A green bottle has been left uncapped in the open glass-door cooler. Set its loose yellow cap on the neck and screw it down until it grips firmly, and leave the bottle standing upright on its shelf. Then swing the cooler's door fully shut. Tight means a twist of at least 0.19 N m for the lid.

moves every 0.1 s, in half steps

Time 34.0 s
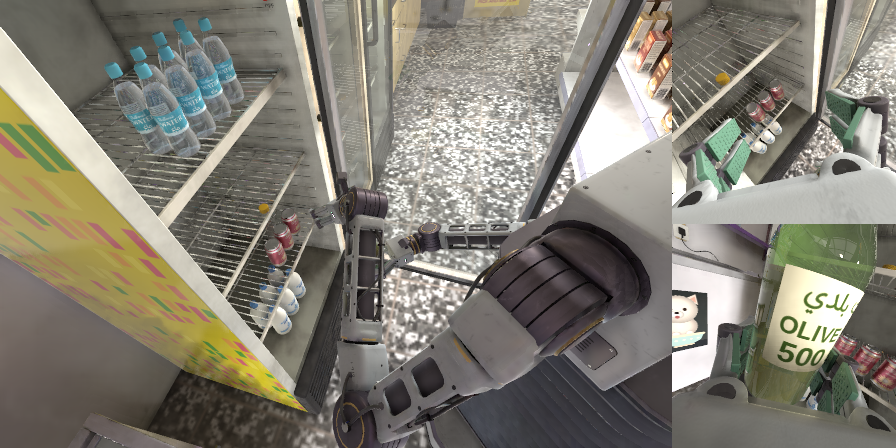C549 R493723398406509466466500594070e633679383 L471663409458566562582498558104e492663278

L411494538489474488500e480502590
L411494538491474490500e481496588
L410496537489474491500e484492588
L411498535489474491500
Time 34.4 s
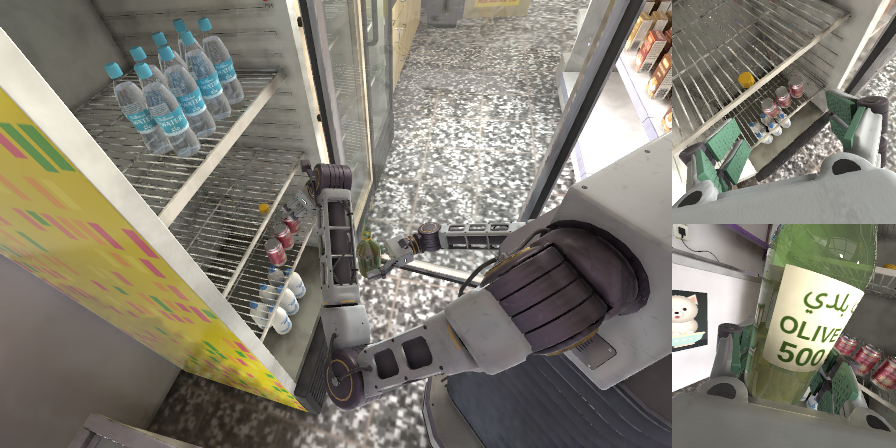C549 R493723398406509466466500594070e633679383 L450663418453574547568497573104e488662297

L411496535491472490500
L412496536491472490500
L412496536489474491500
L417496535489476491500
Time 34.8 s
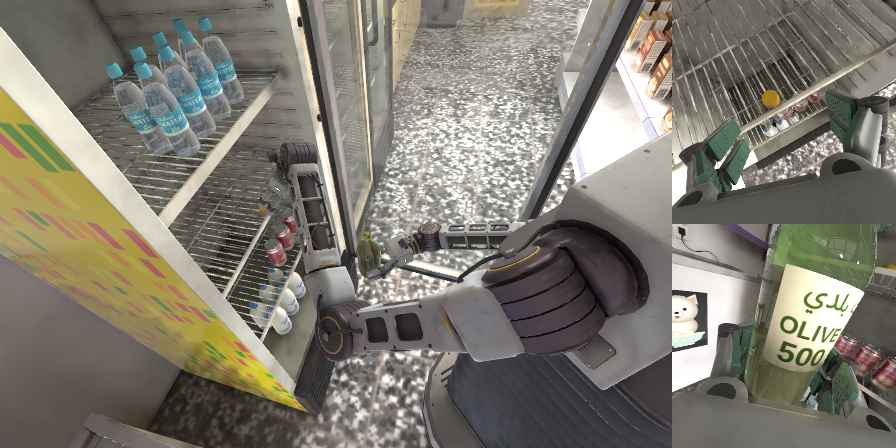C549 R493723398406509466466500594070e634679382 L430663426451582531551498586104e484656316

L422496531491476492500
L436496527494480495500
L467496512497490497500
hold
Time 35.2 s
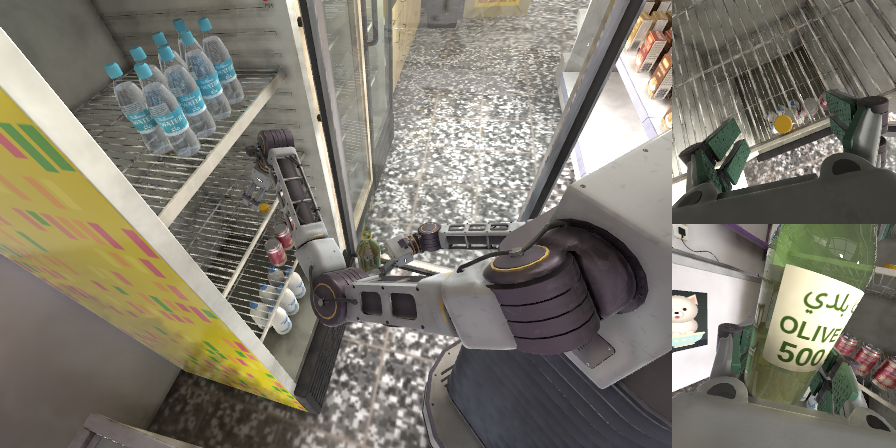C549 R493723398406509466466500594070e634679382 L418663431453585521541500591104e483648330

hold
L503498497
L498504499502500501460
L491520498502500501460e507508504
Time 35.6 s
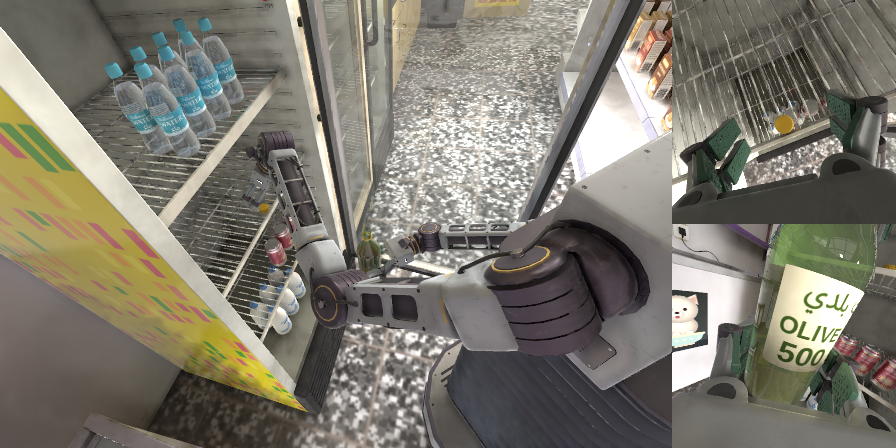C549 R493723398406509466466500594070e634679382 L418664430452585522541500591099e483648330

L484534494500500500460
L487536494500500500462
L490526497
L496520499
